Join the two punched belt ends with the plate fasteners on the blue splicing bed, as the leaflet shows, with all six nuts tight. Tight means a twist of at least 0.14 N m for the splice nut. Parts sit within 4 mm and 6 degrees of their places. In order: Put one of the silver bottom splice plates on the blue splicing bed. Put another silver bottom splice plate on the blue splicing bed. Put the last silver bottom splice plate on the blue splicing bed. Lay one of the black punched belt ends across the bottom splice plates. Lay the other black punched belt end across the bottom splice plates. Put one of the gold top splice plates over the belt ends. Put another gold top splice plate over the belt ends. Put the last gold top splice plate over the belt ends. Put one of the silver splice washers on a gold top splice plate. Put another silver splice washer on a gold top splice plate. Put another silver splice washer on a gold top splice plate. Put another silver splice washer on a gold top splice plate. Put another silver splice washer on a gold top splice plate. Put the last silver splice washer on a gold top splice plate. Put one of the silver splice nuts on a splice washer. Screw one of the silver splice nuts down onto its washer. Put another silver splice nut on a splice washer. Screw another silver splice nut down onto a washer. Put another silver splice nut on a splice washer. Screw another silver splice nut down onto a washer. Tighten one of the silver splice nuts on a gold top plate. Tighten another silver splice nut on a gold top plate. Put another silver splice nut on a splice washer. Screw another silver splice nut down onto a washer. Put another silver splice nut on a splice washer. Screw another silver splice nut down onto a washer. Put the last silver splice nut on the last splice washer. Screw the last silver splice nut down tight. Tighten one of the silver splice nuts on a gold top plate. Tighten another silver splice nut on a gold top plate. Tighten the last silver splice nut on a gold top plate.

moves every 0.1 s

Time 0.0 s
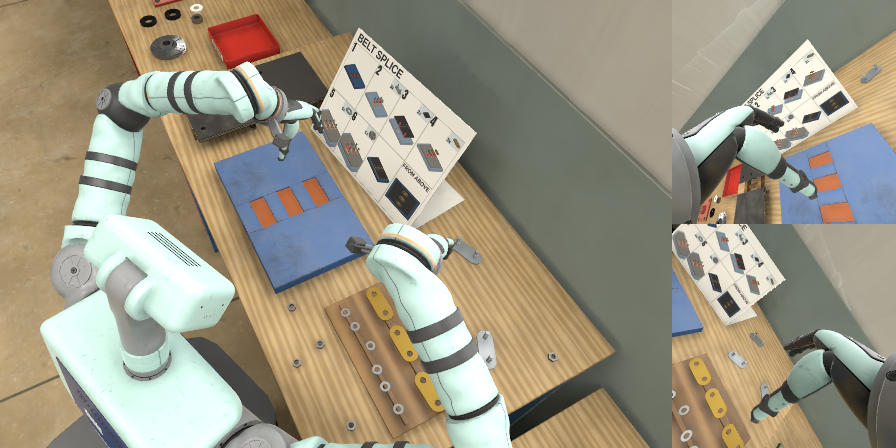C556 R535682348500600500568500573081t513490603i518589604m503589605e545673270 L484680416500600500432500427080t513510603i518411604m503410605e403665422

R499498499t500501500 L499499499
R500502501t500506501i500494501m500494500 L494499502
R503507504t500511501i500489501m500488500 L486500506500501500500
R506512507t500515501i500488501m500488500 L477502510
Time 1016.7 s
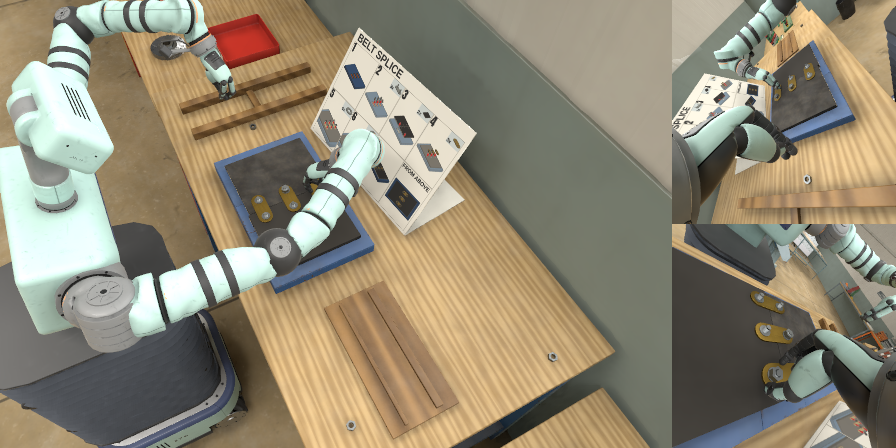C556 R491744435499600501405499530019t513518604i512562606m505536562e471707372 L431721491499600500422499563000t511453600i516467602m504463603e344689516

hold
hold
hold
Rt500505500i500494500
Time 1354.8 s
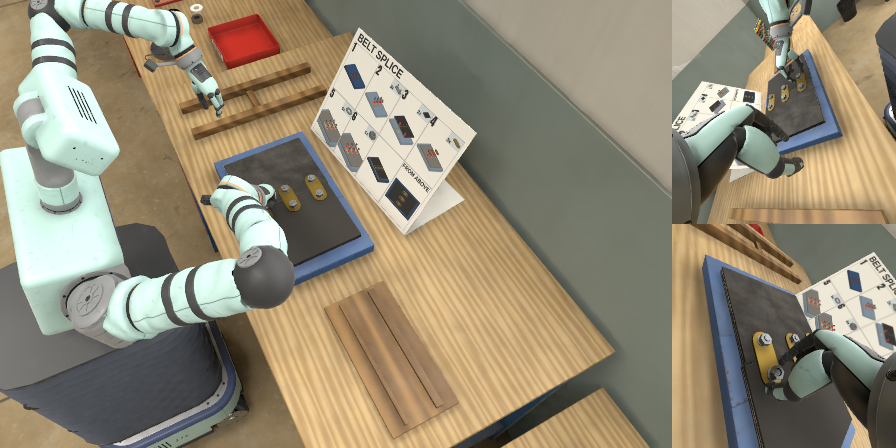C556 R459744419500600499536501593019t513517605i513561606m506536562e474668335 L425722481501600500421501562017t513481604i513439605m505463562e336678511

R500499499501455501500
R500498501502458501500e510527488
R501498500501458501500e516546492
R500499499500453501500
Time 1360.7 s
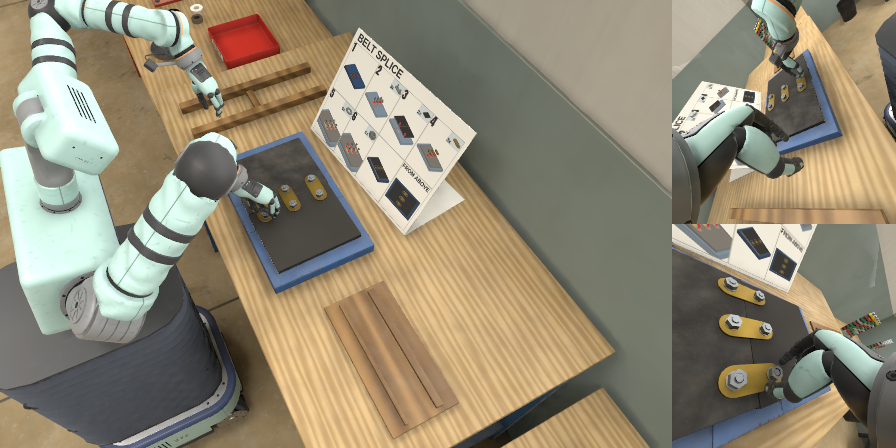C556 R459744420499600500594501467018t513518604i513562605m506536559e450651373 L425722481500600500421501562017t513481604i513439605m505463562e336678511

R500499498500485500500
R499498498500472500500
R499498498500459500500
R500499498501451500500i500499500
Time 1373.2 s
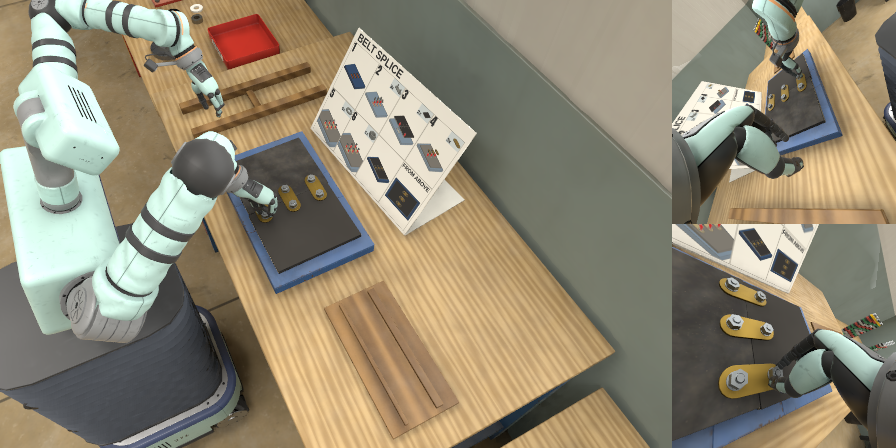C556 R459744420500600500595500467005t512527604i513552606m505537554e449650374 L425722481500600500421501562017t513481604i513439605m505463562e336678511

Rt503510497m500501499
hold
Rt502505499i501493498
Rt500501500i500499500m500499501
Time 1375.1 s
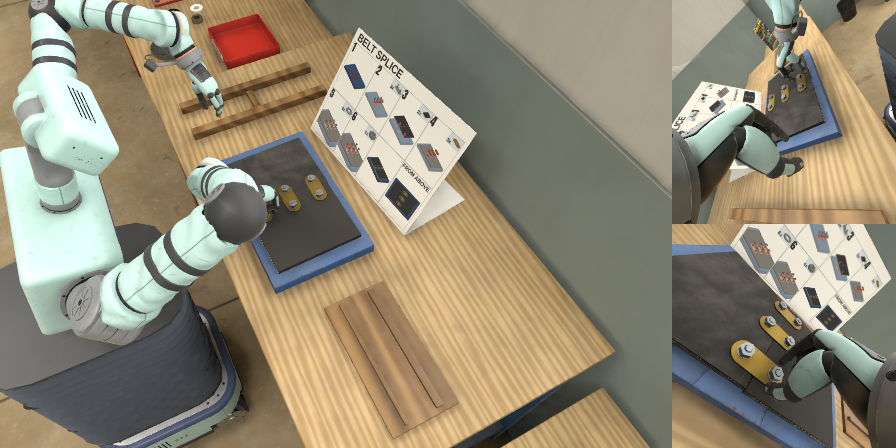C556 R459744420500600500588501547019t513518604i513561605m505537562e465656354 L425722481501600500421501562017t513481604i513439605m505463562e336678511

R499499499501449500500
R500499499501450500500
R500499498500452501500
R500499498500455501500
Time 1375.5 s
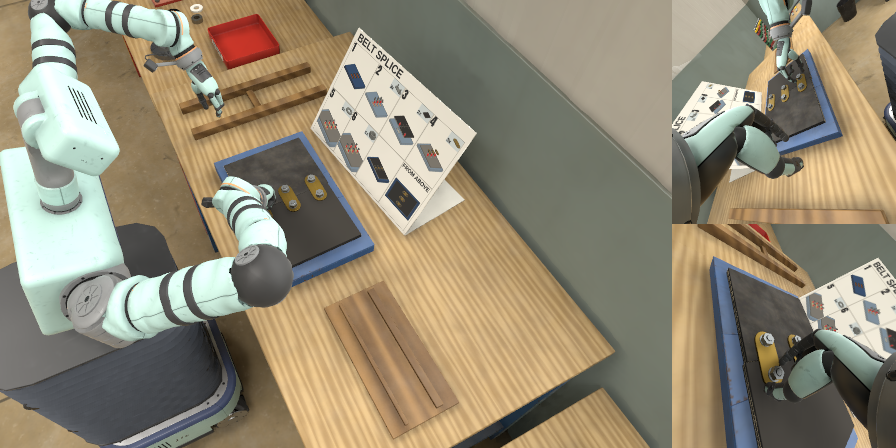C556 R459745419500600498532501595019t513518604i513561605m505537562e473666335 L425722481501600500421501562017t513481604i513439605m505463562e336678511

R500499499501458501500
R500499501501461501500e512528488
R501498501501460501500e518548491
R501499499501454501500
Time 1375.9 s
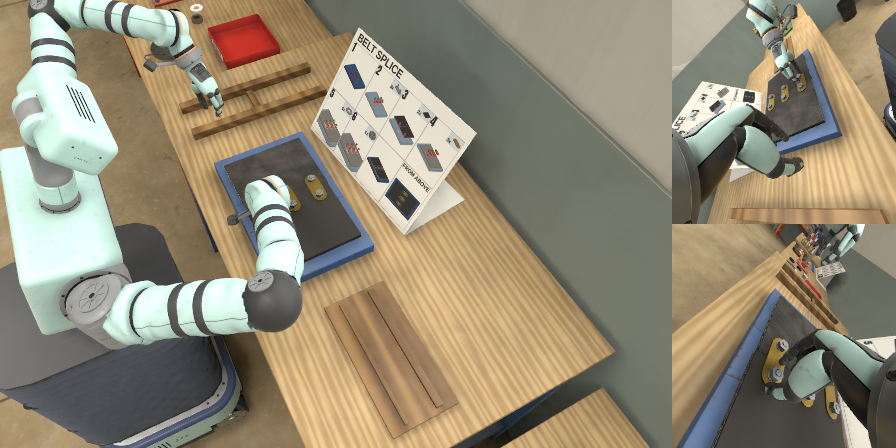C556 R460744420501600499470502596019t513518604i513561605m505537562e477677330 L425722481501600500421501562017t513481604i513439605m505463562e336678511

R499499499501450501500
R498498499500448502500
R498498500500453502500
R498499500500462501500e502512530
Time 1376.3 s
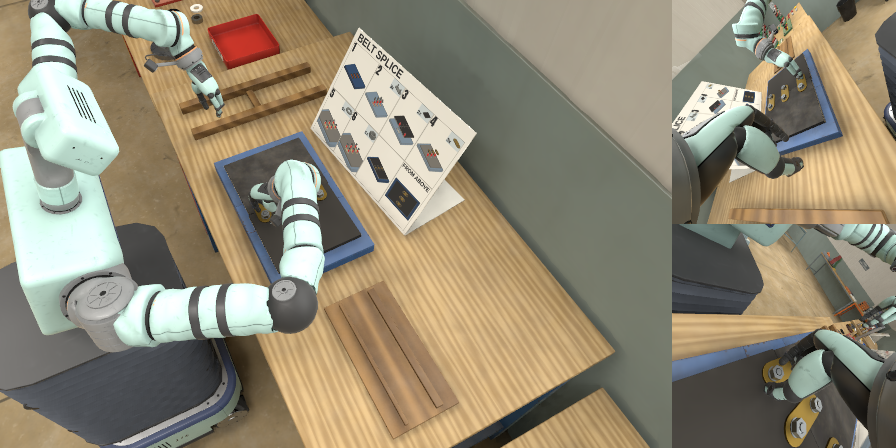C556 R460744420500600500413500550019t513518604i513561605m505537562e481692338 L425722481500600500421501562017t513481604i513439605m505463562e336678511

R498499500500474500500e500504523
R499498499500488500500
hold
R499499498
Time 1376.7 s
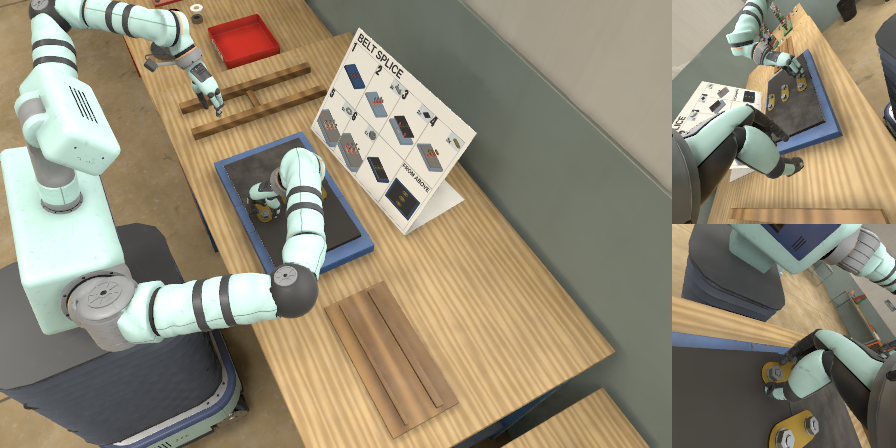C556 R460744420499600501404499528019t513518604i513561605m505537562e481693344 L425722481501600500421501562017t513481604i513439605m505463562e336678511

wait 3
R500499499
hold
hold
Rt500502500i500498500
Rt500505500i500495500
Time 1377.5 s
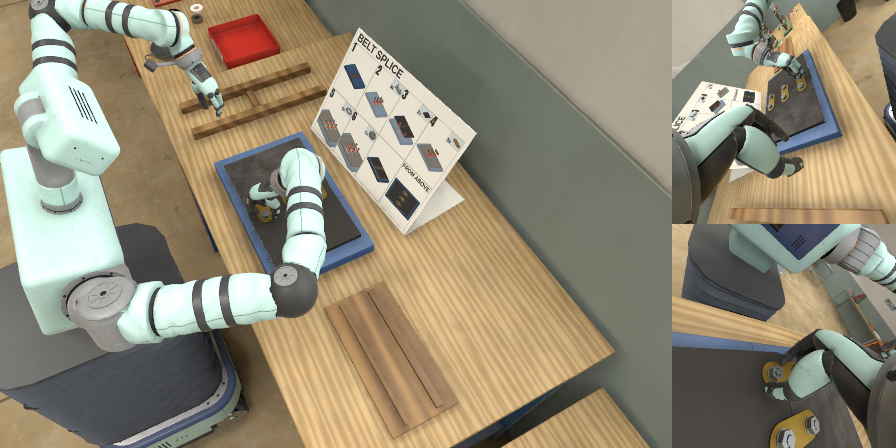C556 R460745420500600500404500528018t513518604i513560605m505537562e481693344 L425722481500600500421501562017t513481604i513439605m505463562e336678511

hold
Rt500504500i500495500
Rt500504500i500495500
Ri500495500
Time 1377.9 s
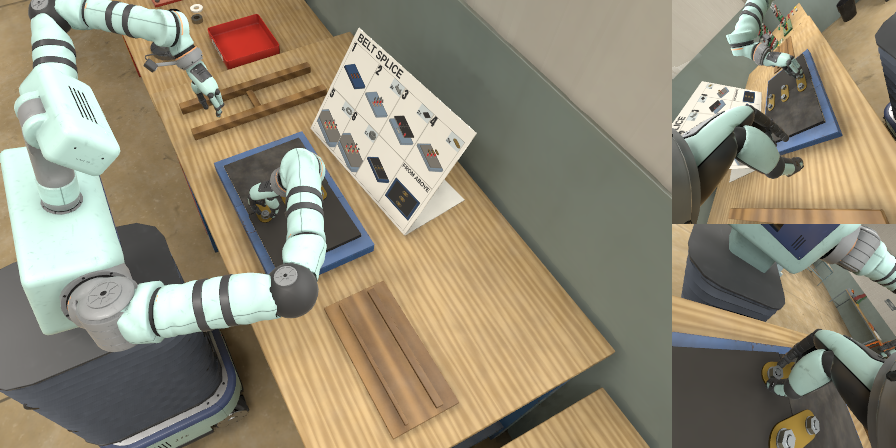C556 R460745420500600500404500528011t513523604i513555605m505537562e481693344 L425722481500600500421501562017t513481604i513439605m505463562e336678511

Rt500503500i500495500
Rt500504500i500498500
Ri500500499
Rt500501500i501496499
Rt500504499i501492498m500500499
Rt500508497i501488497m500500497
R500499499500501500500t501510497i502487496
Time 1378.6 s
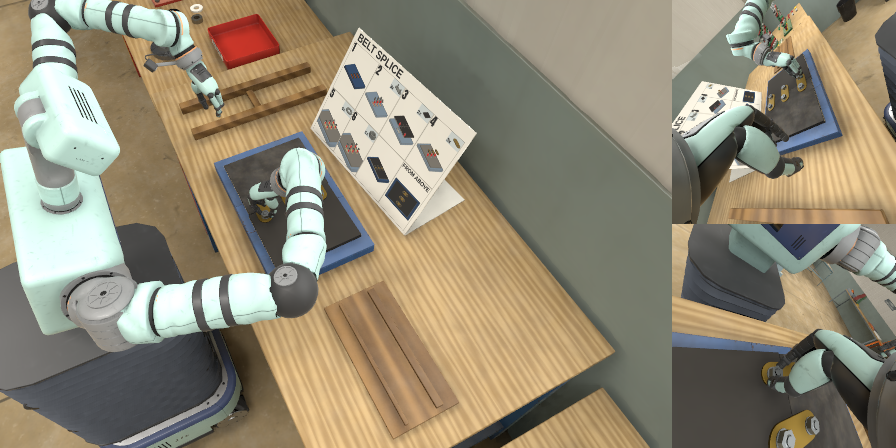C556 R460745420500600500404500528006t513526604i513552605m505537561e481693344 L425722481500600500421501562017t513481604i513439605m505463562e336678511

R500499499500511500500m500500497
R500499498500523500500m500500497
R500499498500536500500t501510497
R500499498500547500500m500500497e496481470
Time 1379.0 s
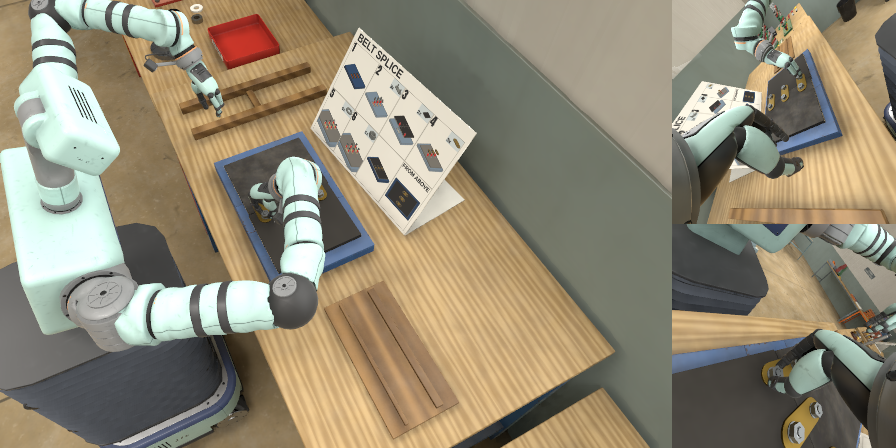C556 R460745420500600500419500558005t513526604i514551605m505537557e481691337 L425722481500600499421501562017t513481604i513439605m505463562e336678511

R500499498500551499500
R500499498500551499500
R499499499501547500500m500500498e485455498
R499499498501542500500e484457508
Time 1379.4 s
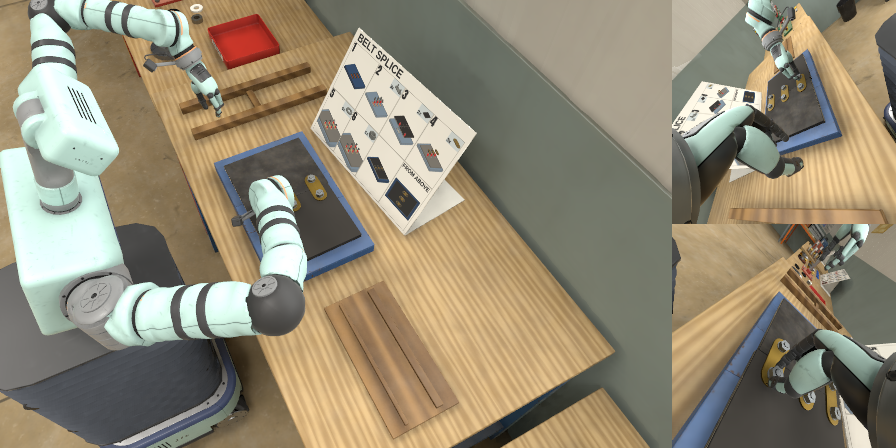C556 R460745420501600499472501596005t512526604i514551605m505537555e476674330 L425722481500600500421501562017t513481604i513439605m505463562e336678511

R498499498500541500500
R498499498500543500500t503510497m500501498
R499498498501545500500
R499498498501548499500
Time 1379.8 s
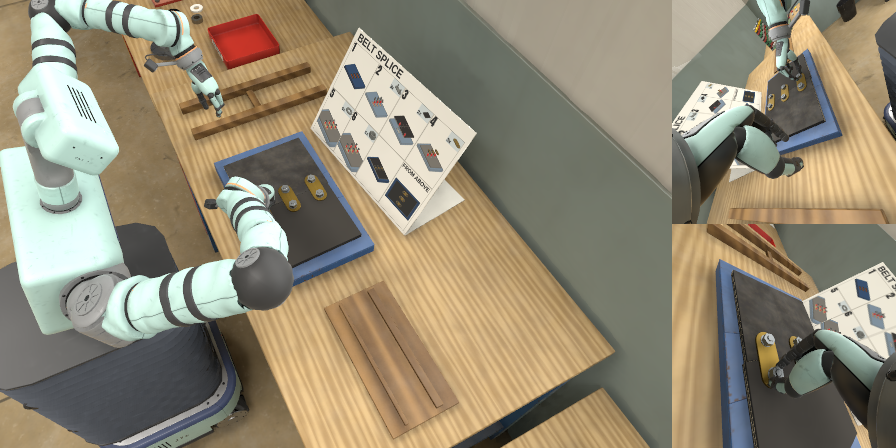C556 R460745420499600499544501590006t512527604i514551605m506538553e473666337 L425722481500600500421501562017t513481604i513439605m505463562e336678511

R499498499500550499500
R498498499500551499500e477475553
R498498499500552499500e467471557
R499498499499552499500e460473556
